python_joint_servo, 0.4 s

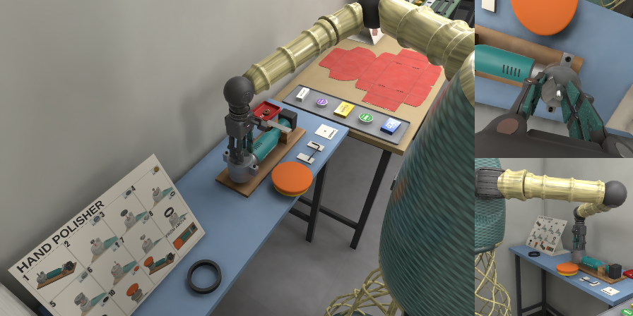R joints 85 43 76 110 80 75 -111, 673 -133 130, 0 0 -100, 0 100 0, 40. Torso joints 811. Base. Camera 162 527 929, 44 -55 -71, -80 -59 -4
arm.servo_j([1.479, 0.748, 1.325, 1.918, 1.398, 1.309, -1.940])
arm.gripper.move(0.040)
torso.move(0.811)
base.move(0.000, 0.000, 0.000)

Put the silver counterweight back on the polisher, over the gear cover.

arm.servo_j([1.479, 0.747, 1.325, 1.916, 1.406, 1.306, -1.943])
arm.gripper.move(0.058)
